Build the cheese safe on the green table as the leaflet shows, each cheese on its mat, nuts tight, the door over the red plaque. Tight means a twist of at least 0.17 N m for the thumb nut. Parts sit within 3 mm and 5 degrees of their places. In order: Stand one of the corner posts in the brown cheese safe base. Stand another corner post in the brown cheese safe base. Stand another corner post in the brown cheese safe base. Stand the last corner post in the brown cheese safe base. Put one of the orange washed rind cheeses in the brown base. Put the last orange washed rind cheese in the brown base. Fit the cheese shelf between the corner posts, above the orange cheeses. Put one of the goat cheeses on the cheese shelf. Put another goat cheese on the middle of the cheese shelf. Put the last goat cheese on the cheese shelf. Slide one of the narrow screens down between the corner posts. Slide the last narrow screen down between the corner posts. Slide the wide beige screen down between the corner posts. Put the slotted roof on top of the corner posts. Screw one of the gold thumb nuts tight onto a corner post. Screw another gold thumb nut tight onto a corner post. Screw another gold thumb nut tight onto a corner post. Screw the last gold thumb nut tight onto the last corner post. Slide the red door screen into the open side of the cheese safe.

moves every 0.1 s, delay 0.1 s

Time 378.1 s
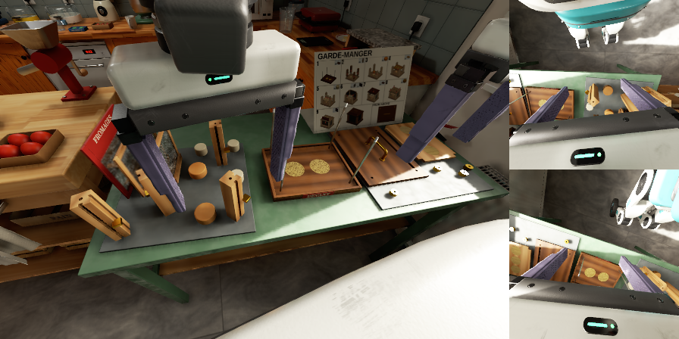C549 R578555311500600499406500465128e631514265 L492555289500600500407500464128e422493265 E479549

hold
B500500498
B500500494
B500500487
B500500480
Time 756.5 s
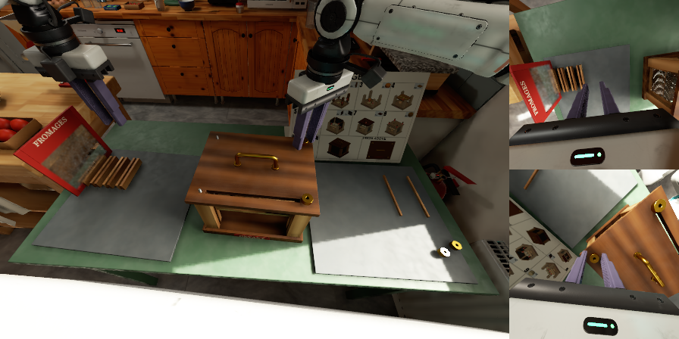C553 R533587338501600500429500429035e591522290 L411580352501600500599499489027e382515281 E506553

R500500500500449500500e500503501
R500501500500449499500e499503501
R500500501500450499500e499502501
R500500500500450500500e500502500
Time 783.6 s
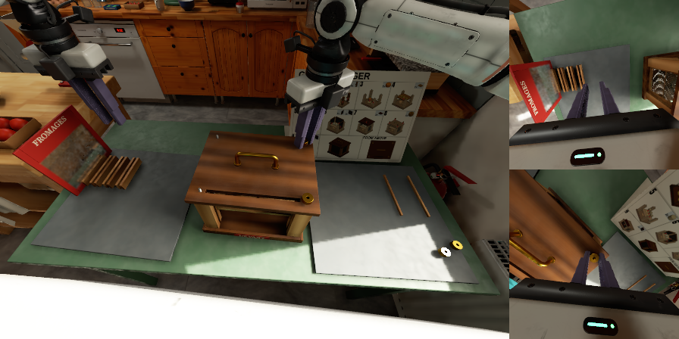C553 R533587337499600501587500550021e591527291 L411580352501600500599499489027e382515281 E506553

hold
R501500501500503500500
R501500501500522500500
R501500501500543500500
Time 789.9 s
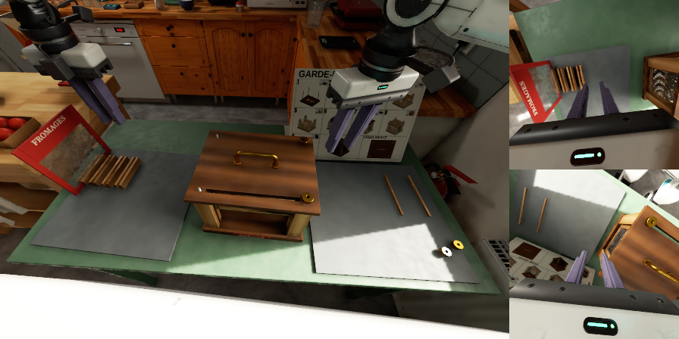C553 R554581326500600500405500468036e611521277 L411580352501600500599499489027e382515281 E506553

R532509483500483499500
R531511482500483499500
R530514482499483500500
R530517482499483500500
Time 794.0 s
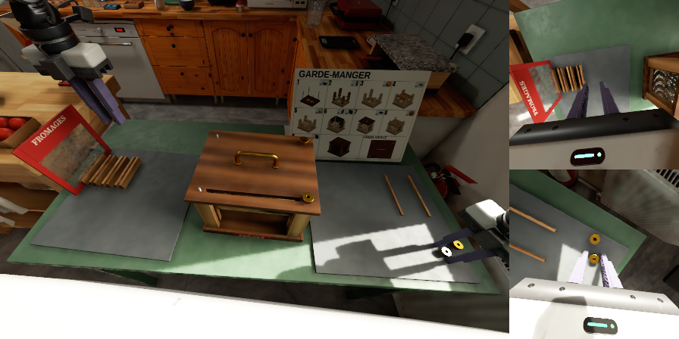C553 R626634281501600501527501404023e637536213 L411580352501600500599499489027e382515281 E506553

R500501500500500500493
hold
hold
hold
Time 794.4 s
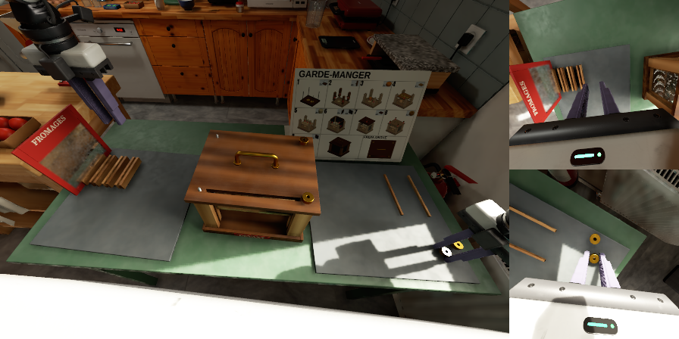C553 R626634281501600501527501404022e637536213 L411580352501600500599499489027e382515281 E506553

hold
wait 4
R500498500
R500495500
R499489500
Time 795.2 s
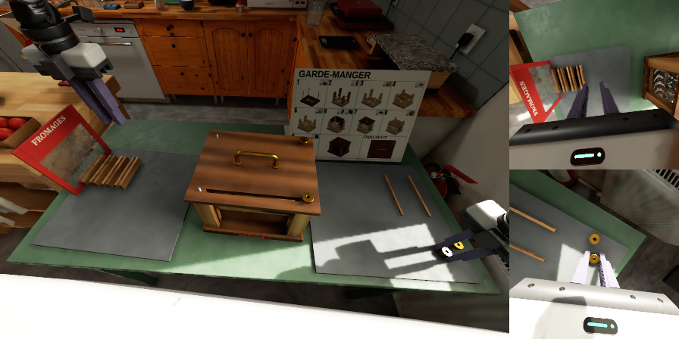C553 R626633281501600501527501404022e637536213 L411580352501600500599499489027e382515281 E506553

R499484501
R496480502500499500500
R491478503499496500500
R483477504499491500500
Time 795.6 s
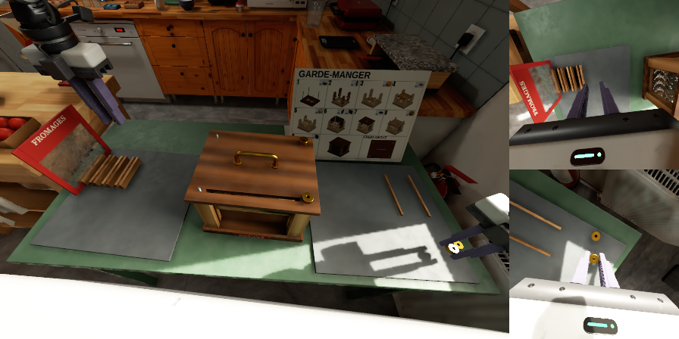C553 R624625282501600501530501405022e637535211 L411580352501600500599499489027e382515281 E506553

R474478505500487500500
R469479506500485500500
R468479506500484501500
R468479506500483501500
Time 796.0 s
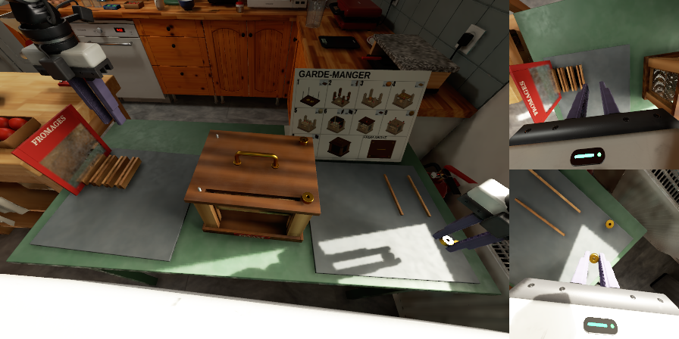C553 R611615284501600501550501413022e637535214 L411580352501600500599499489027e382515281 E506553

R467479506500483500500
R466479507500483500500
R466479508500484500500
R466479508499484501500
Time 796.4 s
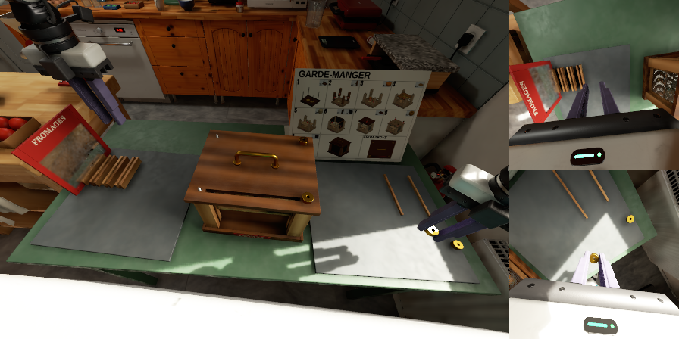C553 R597605287501600502570501429022e637535224 L411580352501600500599499489027e382515281 E506553

R465479507499483501500
R465478507500483500500e495494532 Le500500500
R467477507500484500500
R468477507500484500500
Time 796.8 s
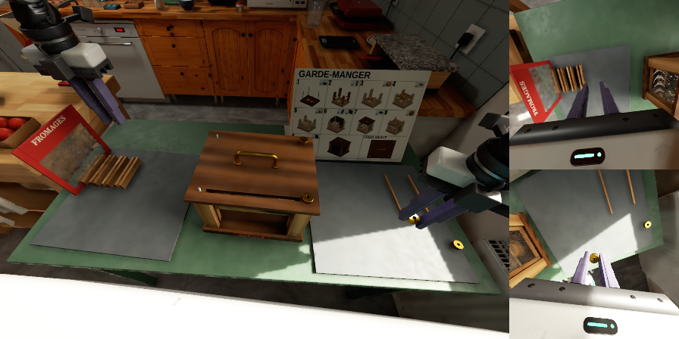C553 R582596291500600502586500449022e635534238 L411580352501600500599499489027e382515281 E506553

R468477507500483500500
R467477507500483501500
R465478508500484501500
R464479507500484500500
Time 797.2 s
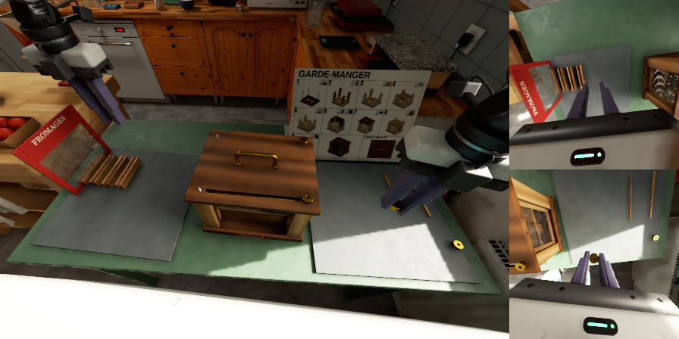C553 R567586294500600502596501473022e630530253 L411580352501600500599499489027e382515281 E506553

R464480507500483500500
R463484505500483500500e477488533
R462488504500483501500e475488531
R461492504500483501500 L500500500
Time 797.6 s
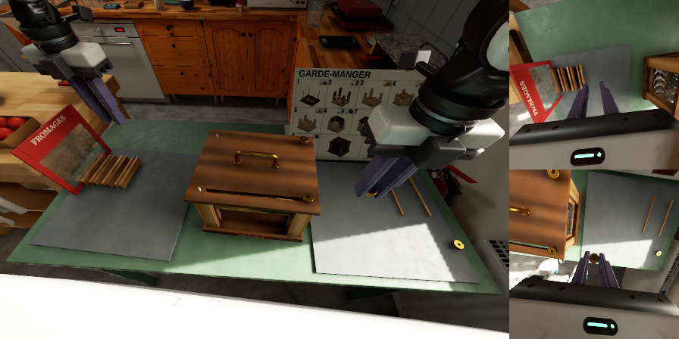C553 R551578296500600501600500499022e620525269 L411580352501600500599499489027e382515281 E506553

R461496504500483501500
R460499503500483500500
R459499502500484500500
R460500501501484501500
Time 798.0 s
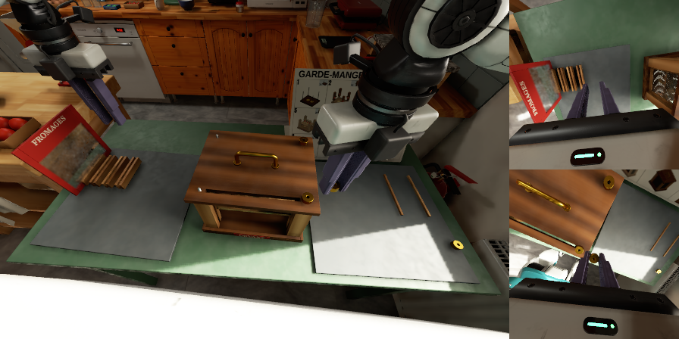C553 R534577298500600501597500524022e605524282 L411580352501600500599499489027e382515281 E506553

R461500501501484501500e467496520
R460500501500483501500e465495518
R459499501500483500500
R460499502500484500500
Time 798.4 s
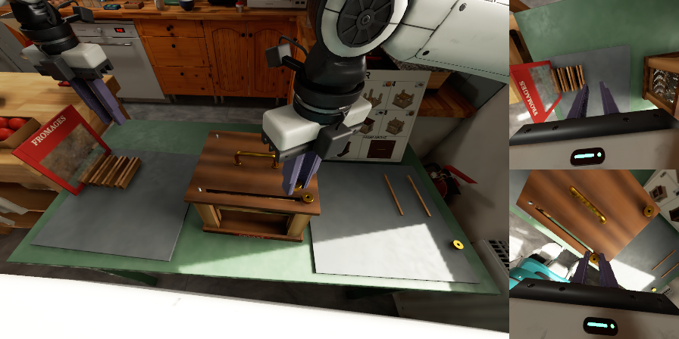C553 R516577298500600501588500548022e589521291 L411580352501600500599499489027e382515281 E506553

R461499503501484501500
R461500504501483501500
R461500505500483501500
R461501505500484501500e463498505
